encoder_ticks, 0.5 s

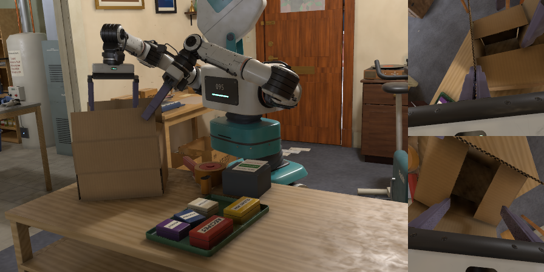R joints 119 -4 -101 38 -67 103 -30, 566 -26 246, 8 -3 -100, 95 -31 9, 125. L joints 108 44 -75 114 -101 85 33, 527 130 258, 63 -18 -75, -52 -82 -24, 3. Torso joints 309. Base. Camera 1144 1340 517, -55 -80 -24, -82 57 -6
3398,2003,903,2481,1285,3216,1707,125,3272,2554,1190,3344,897,3020,2424,3,309,0,0,2048

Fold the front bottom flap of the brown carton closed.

3421,1992,926,2466,1307,3236,1738,125,3273,2542,1180,3348,874,3027,2448,0,309,0,0,2048
